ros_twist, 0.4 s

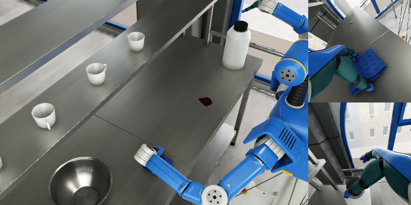R 416 -547 418, 71 -29 -64, -37 -93 0, 96, tips 15 -13 123, 21 106 124, 4 106 125. L 521 361 14, 0 -2 -100, -12 99 -2, 91, tips 15 5 124, 21 -101 125, 4 -101 125. Camera 116 1158 1286, 34 -63 -70, -88 -47 0

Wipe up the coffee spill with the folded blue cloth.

right_twist: {linear: {x: 0.000, y: 0.000, z: 0.000}, angular: {x: 0.00, y: 0.00, z: 0.00}}
right_gripper: {position: 0.096}
right_thumb: {thumb_x: 0.000, thumb_y: 0.000, thumb_z: 0.000}
right_index: {index_x: 0.000, index_y: 0.000, index_z: 0.000}
right_middle: {middle_x: 0.000, middle_y: 0.000, middle_z: 0.000}
left_twist: {linear: {x: 0.000, y: -0.001, z: 0.009}, angular: {x: 0.00, y: 0.00, z: 0.00}}
left_gripper: {position: 0.076}
left_thumb: {thumb_x: 0.000, thumb_y: 0.000, thumb_z: 0.000}
left_index: {index_x: 0.000, index_y: 0.000, index_z: 0.000}
left_middle: {middle_x: 0.000, middle_y: 0.002, middle_z: -0.002}
